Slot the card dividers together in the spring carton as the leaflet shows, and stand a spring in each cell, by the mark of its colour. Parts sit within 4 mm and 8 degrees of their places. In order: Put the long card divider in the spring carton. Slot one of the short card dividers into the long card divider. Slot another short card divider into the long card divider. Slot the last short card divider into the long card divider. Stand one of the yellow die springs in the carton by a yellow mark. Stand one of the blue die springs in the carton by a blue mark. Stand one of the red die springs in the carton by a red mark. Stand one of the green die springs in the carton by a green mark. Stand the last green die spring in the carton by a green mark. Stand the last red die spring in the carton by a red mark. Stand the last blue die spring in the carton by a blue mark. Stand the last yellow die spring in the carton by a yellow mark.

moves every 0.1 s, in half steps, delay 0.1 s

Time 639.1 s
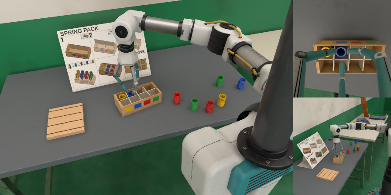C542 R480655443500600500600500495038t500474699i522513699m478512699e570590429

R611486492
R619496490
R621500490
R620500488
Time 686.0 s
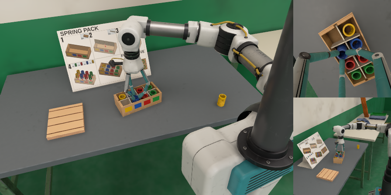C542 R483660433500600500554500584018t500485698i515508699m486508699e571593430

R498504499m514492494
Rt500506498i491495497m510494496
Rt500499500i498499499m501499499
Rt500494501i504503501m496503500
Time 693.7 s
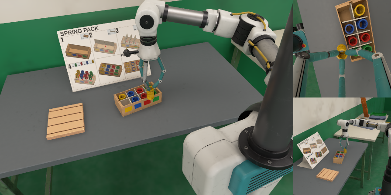C542 R493643430501600499533501594018t500484698i514508699m487507699e577585430

R386502488502496501500
R412506492
R441510493
R470508497
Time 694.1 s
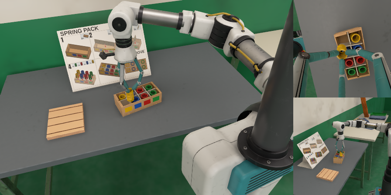C542 R474645428501600500531500595018t500484698i514508699m487507699e561585427

hold
hold
hold
R499500496
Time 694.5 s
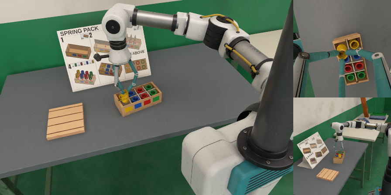C542 R472646428500600500531500595018t500484698i514508699m487507699e560585427

R498506499
R500518498
R500530498
R500542498
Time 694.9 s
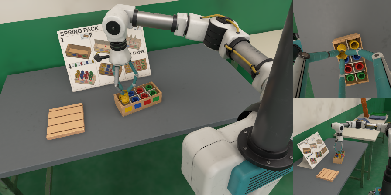C542 R472648428500600500531500595018t500484698i514508699m487507699e560587427

R499548496
R499548496
R499542496500498500500
R500530498
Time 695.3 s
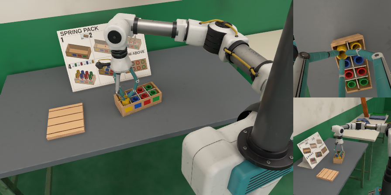C542 R472657428500600500531500595018t500484698i514508699m487507699e561591427

R500520498
R500512498
hold
Rt500506498i491495496m509495496
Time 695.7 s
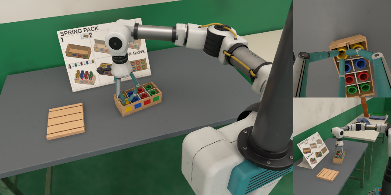C542 R472661428500600500530500595018t500484698i514508699m487507699e561593427

R499498496t500499500i499500499m501500499
Rt500495501i504503501m495503501
Rt500494501i505503501m494504501
Rt500495501
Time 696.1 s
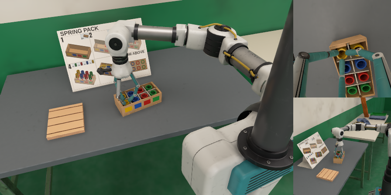C542 R472661428500600500530500595024t500481699i516509699m485509699e561593427

Rm498501500
hold
hold
R500478498
R503456495t500497500i503502500m497502500
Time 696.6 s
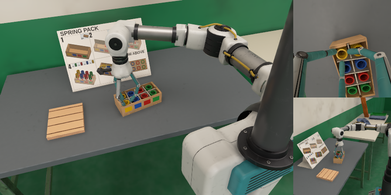C542 R472660428500600500530500595031t500478699i519511699m481511699e561592427

R517430484t500491500i507505500m492505500
R535416467t500498500i502501500m498501500
R553408455t500495500i504502500m496503500
R565412444t500492500i508504500m493504500
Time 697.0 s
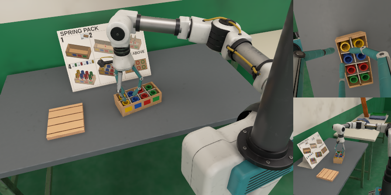C542 R477646424500600500530500595042t500473699i524514699m476514699e566586428

R568418441t500485500i513507500m487507500e551460508
R565426444t500485500i514508500m486508500e552442504
R551442455e541448501
R536458469e531462499
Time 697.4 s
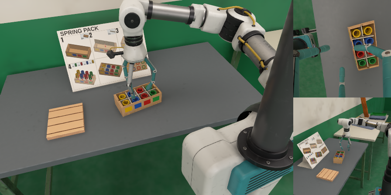C542 R489633415499600501530499595077t500455700i539522699m461523700e575577429

R518478481i501501500e512486499
hold
hold
hold
